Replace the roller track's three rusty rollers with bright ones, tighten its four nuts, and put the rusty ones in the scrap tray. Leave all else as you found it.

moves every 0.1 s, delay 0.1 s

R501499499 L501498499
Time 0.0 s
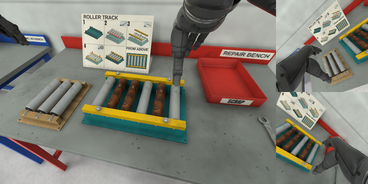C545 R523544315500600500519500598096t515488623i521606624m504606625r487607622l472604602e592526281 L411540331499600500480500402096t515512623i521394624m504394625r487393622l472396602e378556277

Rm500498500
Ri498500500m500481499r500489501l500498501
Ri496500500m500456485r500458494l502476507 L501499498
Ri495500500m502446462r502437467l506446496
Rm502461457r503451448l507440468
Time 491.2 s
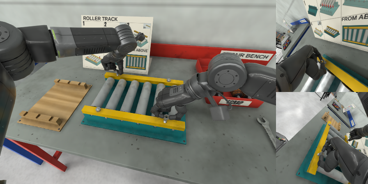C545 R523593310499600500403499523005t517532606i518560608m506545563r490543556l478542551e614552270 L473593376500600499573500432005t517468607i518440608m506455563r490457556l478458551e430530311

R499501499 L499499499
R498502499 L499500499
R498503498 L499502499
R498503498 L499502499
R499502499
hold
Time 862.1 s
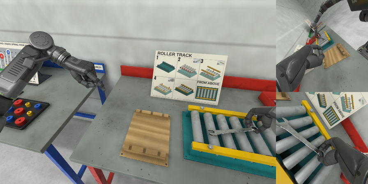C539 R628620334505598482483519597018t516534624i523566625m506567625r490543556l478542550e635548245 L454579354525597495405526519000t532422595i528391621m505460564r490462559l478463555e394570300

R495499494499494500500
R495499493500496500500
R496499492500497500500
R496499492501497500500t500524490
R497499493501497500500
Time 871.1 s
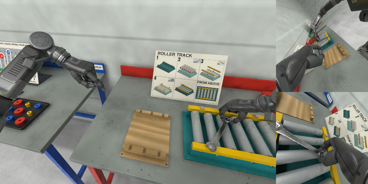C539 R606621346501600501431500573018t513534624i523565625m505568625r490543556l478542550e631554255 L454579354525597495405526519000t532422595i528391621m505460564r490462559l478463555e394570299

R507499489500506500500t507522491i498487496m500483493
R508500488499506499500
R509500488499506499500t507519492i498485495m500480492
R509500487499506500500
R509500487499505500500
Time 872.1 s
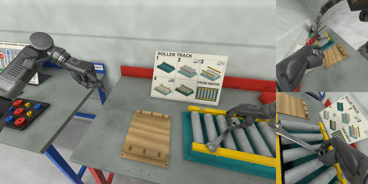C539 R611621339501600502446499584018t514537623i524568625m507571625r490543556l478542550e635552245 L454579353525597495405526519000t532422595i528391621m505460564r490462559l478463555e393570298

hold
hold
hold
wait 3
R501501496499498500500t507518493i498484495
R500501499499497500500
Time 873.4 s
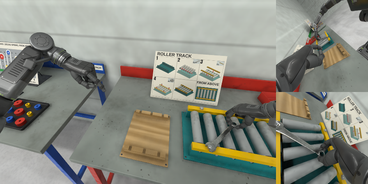C539 R610622341502600501442500582018t516534624i524565625m507568625r490543556l478542550e634553248 L454579354525597495405526519000t532422595i528391621m505460564r490462559l478463555e393570299

hold
hold
R499498499
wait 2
R500498499
R502498500t504524491m499485494
R504498501
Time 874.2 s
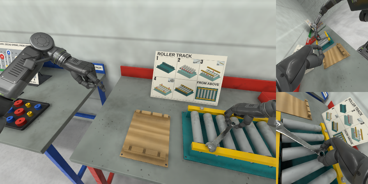C539 R610622341502600501440500580018t516534624i524565624m507567625r490543556l478542550e633553249 L454579354525597495405526519000t532422595i528391621m505460564r490462559l478463555e393571299

R506498501
R507499502
R507499502
R507499503
R506498502
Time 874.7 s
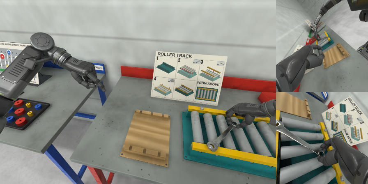C538 R612622342502600501440500580018t516534624i524565625m507567625r490543556l478542550e633554250 L454580354525597495405526519000t532422595i528391621m505460564r490462559l478463555e394571300

R506498502
R506499501
R505499501
R504499501
R503498501t503525490i498489497m499486494
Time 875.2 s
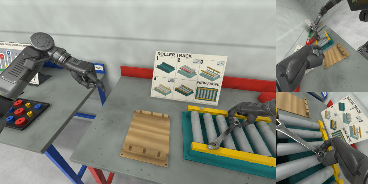C539 R615622343502600501440500580018t516533624i524564624m507567625r490543556l478542550e633555251 L454579354525597495405526519000t532422595i528391621m505460564r490462559l478463555e394571300

hold
hold
R500499499
hold
R502499498
R505499497t501524490
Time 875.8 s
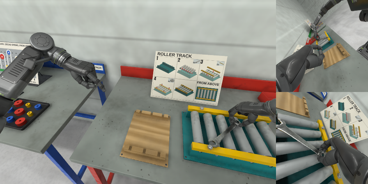C539 R616622344502600501441500580018t517533624i523565625m507567624r490543556l478542550e633555251 L454579354525597495405526519000t532422595i528391621m505460564r490462559l478463555e394571300

R507499496
R508498495500500500500
R509499494
R510500494
R511500493e501497497
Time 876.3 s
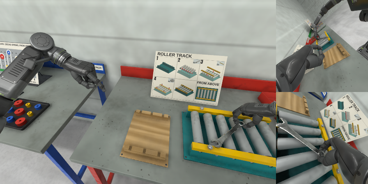C539 R620622342502600501441500580017t517534624i523565625m507567624r490543556l478542550e634556249 L454579354525597495405526519000t532422595i528391621m505460564r490462559l478463555e394571300

R511498492
R512497492
R513499492t500524490
R515499494
R516498494500499500500
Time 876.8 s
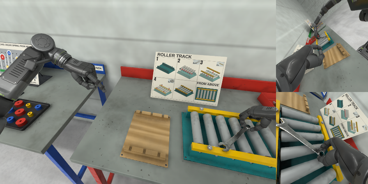C538 R627623339502600501441500580017t517534624i523565625m507567624r490543556l478542550e635556247 L454580354525597495405526519000t532422595i528391621m505460564r490462559l478463555e394571300

R518498493
R519498493t499524490
R519499494
R518499495
R517498495
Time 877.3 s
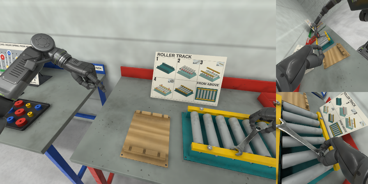C538 R637623336501600501440500580018t516534624i523565625m507567624r490543556l478542550e635557246 L454580354525597495405526519000t532422595i528391621m505460564r490462559l478463555e394571300

R515498495
R513499496
R511499496
R511499496500500500500
R511500496
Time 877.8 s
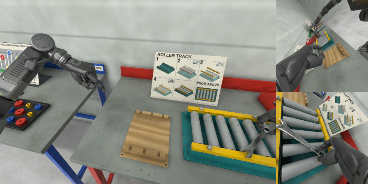C538 R644623334501600501440500580018t516534624i523565625m507567624r490543556l478542550e635559246 L454580354525597495405526519000t532422595i528391621m505460564r490462559l478463555e394571300

R510500497t499524490
R509500498499500501500
R506499499
R502499499500500500500
hold
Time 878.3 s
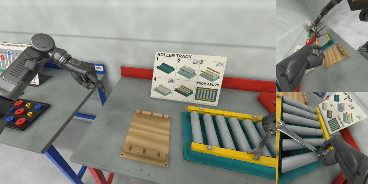C538 R648623333500600500440500580018t515534624i523565625m507567625r490543556l478542550e634560249 L454580354525597495405526519000t532422595i528391621m505460564r490462559l478463555e394571300

hold
hold
hold
R499500499500500501500
R500501499
R500502500499500501500
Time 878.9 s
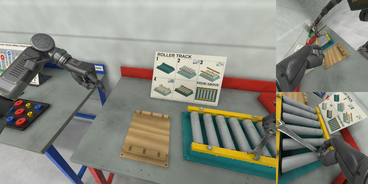C538 R649624333500600500440500580018t515534624i523565625m507567624r490543556l478542550e634560248 L454580354525597495405526519000t532422595i528391621m505460564r490462559l478463555e394571300

R499498499
Ri499490496m499487495
hold
R500499499
hold
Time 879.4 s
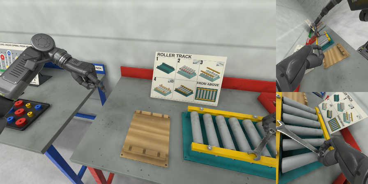C538 R649623333499600499440500580018t514533624i523564624m506567624r490543556l478542550e634560249 L454580354525597495405526519000t532422595i528391621m505460564r490462559l478463555e394571300

hold
hold
Rt500514496i499494499m500493498
Rt500501500i500499500m500499500
Rt500499500i500501500m500501500
Rt500499500i500502500m500502500
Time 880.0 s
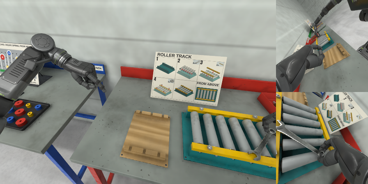C538 R649623333499600499440500580020t515531625i523565625m506567625r490543556l478542550e634560249 L454580354525597495405526519000t532422595i528391621m505460564r490462559l478463555e394571300

Rt500499500i500502500m500502500
Rt500498500i500503500m500503500
Rt500492499i500505500m500505500r500499502l500499501
Rt500493500m500506501r500498506l501498505
Ri500501501m500503501r500499504l500498504
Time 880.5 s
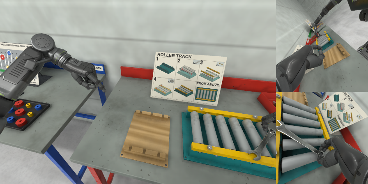C538 R649624333499600499440500580031t515526624i523570625m506572625r490542557l478541551e634560249 L454580354525597495405526519000t532422595i528391621m505460564r490462559l478463555e394571300

Rm500499500r500498504l500499506
Rm500497500r500499505l500499504
Rm500497500l501499504
Rr500501503l501500502
hold
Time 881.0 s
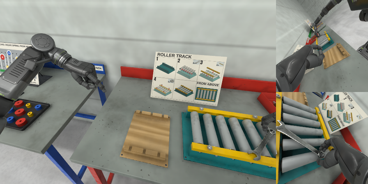C538 R649624333499600499440500580034t514523625i523570626m506572625r490540564l478539558e634560249 L454580354525597495405526519000t532422595i528391621m505460564r490462559l478463555e394571300

R500497500t501496500i500504500m500503500r500500501
R500493500500501500500
R500489500i500504500m500503500
R500488499500502500500t500495500i500505500m500505500
R499488499t500497500m500504500
R499489499501502500500t500494500i500506500m500506500
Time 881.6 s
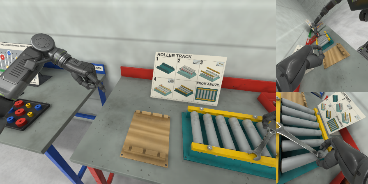C538 R649621333499600499441500581041t515519625i523575626m506575625r490540566l479539559e634559249 L454580354525597495405526519000t532422595i528391621m505460564r490462559l478463555e394571300

R499489499501502500500t500497500i500502500m500502500
R499488499t500493500i500506500m500507500
R499489499500501499500i500505500
Rm500504500
hold
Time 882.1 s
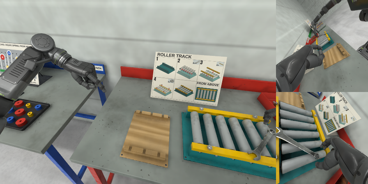C538 R649615333499600500444500583060t515510625i523584626m506584625r490540566l479539559e635557246 L454580354525597495405526519000t532422595i528391621m505460564r490462559l478463555e394571300

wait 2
R499498500
B500499500
R498498500
R497499499 B500498500
R497499499 B500497500
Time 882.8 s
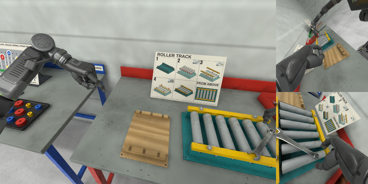C538 R648615334500600499444500583062t515509625i523585626m506585625r490540566l479539559e635557246 L454580354525597495405526519000t532422595i528391621m505460564r490462559l478463555e394571300

R497499500 B500496500
R496499500 B500496500
R494499500 B500495500
R494498500 B500495500
R494498501 B500494500
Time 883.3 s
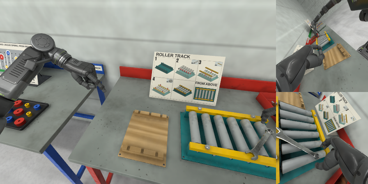C538 R647615334500600499444500583062t515509625i523585626m506585625r490540566l479539559e635557245 L454580354525597495405526519000t532422595i528391621m505460564r490462559l478463555e394571300

R493499501 B500494500
R492499501 B500493500
R492499500 B500492500
R492498500 B500491500
R492499501 B500491500
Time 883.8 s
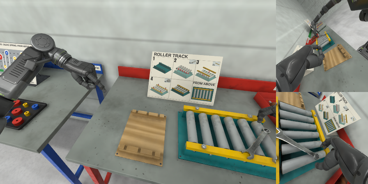C538 R643615335500600500444500583062t515509625i523585626m506585625r490540566l479539559e635556245 L454580354525597495405526519000t532422595i528391621m505460564r490462559l478463555e393571300

R490499501 B500491500
R489499501 B500490500
R490499501 B500490500
R490499501e500496500 B500489500
R488499501 B500488500
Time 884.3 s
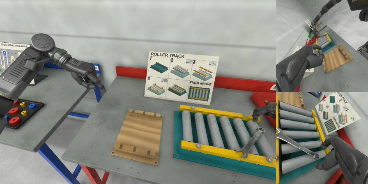C538 R638615336500600500444500583062t515509625i523585626m506585625r490540566l479539559e635556244 L454580354525597495405526519000t532422595i528391621m505460564r490462559l478463555e393571300

R488498502 B500488500
R488499502 B500488500
R487498502 B500487500
R485498502 B500486500
R486499502 B500486500
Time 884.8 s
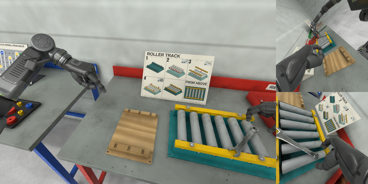C538 R631615337500600499444500583062t515509625i523585626m506585625r490540566l479539559e635555244 L454580354525597495405526519000t532422595i528391621m505460564r490462559l478463555e393571300

R487500501 B500486500
R485499502 B500486500
R485498502 B500485500
R484498502 B500484500
R485499502 B500484500
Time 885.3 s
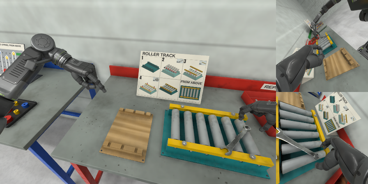C538 R624615338500600499444500583062t515509625i523585626m506585625r490540566l479539559e635555245 L454580354525597495405526519000t532422595i528391621m505460564r490462559l478463555e393571300

R484499503e499497504 B500484500
R484499503 B500484500
R483499503 B500484500
R483498502 B500483500
R483499502 B500483500
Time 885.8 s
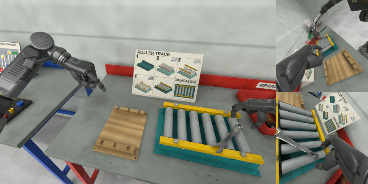C539 R616614340500600500444500583062t515509625i523585626m506585625r490540566l479539559e635553246 L454579354525597495405526519000t532422595i528391621m505460564r490462559l478463555e394570300

R483499502 B500482500
R483499503 B500482500
R483499503e497495506 B500482500
R483499502 B500483499
R481498503 B500482499
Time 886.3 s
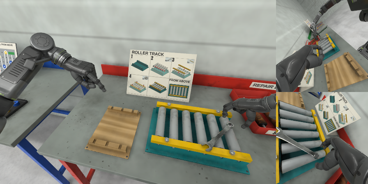C538 R607615342500600500444500583062t515509625i523585626m506585625r490540566l479539559e633553249 L454580354525597495405526519000t532422595i528391621m505460564r490462559l478463555e393571300

R482500502 B500482500
R482499503 B500481501
R482499503 B500481500
R483499503 B500482500
R483498502 B500482500
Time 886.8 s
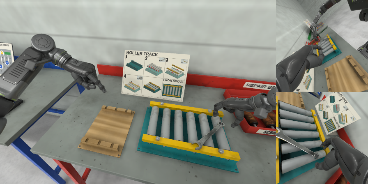C538 R597615344500600499444500583062t515509625i523585626m506585625r490540566l479539559e631552252 L454580354525597495405526519000t532422595i528391621m505460564r490462559l478463555e393571300

R481498502e496495508 B500482500
R482498503 B500482500
R483499503 B500482500
R483499503 B500482500
R483499502 B500482500
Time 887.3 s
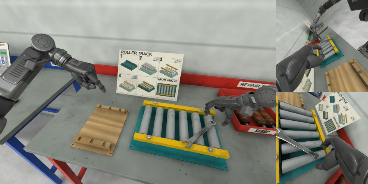C538 R588615346500600499444500583062t515509625i523585626m506585625r490540566l479539559e629550256 L454580354525597495405526519000t532422595i528391621m505460564r490462559l478463555e393571300

R482499502 B500482500
R482499502 B500482500
R483499503e494495509 B500482500
R483499503 B500482500
R484498503 B500483499
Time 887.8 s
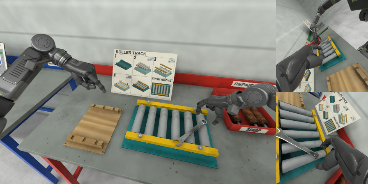C538 R579615348500600499444500583062t515509625i523585626m506585625r490540566l479539559e627549261 L454581354525597495405526519000t532422595i528391621m505460564r490462559l478463555e393571300

R484499502 B500483499
R483499502 B500483500
R484499502 B500483501
R485499502e493495509 B500484500
R485499502 B500484500
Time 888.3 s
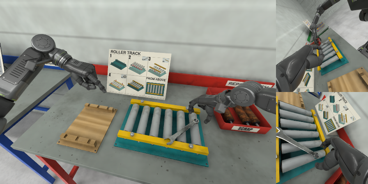C538 R570615349500600499444500583062t515509625i523585626m506585625r490540566l479539559e624548266 L454581354525597495405526519000t532422595i528391621m505460564r490462559l478463555e393571300

R485499502 B500485500
R485498502 B500485500
R486499502 B500485500
R486499502 B500485500
R487499501 B500486500
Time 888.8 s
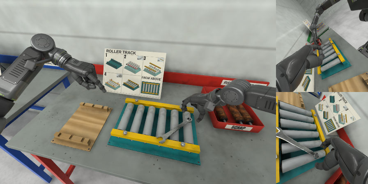C538 R562615351500600499444500583062t515509625i523585626m506585625r490540566l479539559e620546270 L454580354525597495405526519000t532422595i528391621m505460564r490462559l478463555e393571300

R487499501 B500486500
R487499502 B500487500
R488499502e492496508 B500487500
R488499502 B500488500
R489498501 B500488500
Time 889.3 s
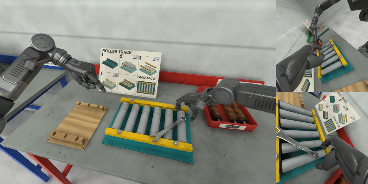C538 R556615352500600499444500583062t515509625i523585626m506585625r490540566l479539559e617545274 L454580354525597495405526519000t532422595i528391621m505460564r490462559l478463555e394571300

R490499501 B500489500
R490499501 B500489500
R490499501 B500489500
R491499500 B500490500
R492499500 B500491500
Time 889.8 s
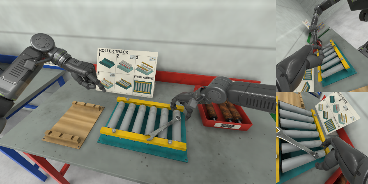C538 R550615353500600499444500583062t515509625i523585626m506585625r490540566l479539559e613544277 L454580354525597495405526519000t532422595i528391621m505460564r490462559l478463555e393571300

R492499500 B500492500
R492499501 B500492500
R493499501 B500492500
R494499500 B500493499
R495499500 B500494499
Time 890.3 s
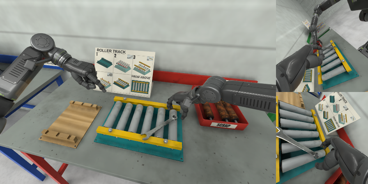C538 R546615354500600499444500583062t515509625i523585626m506585625r490540566l479539559e611543279 L454580354525597495405526519000t532422595i528391621m505460564r490462559l478463555e394571299

R495499500 B500494500
R495499500 B500495501
R497499500 B500496500
R498499500 B500496500
R497499500e497498502 B500496500
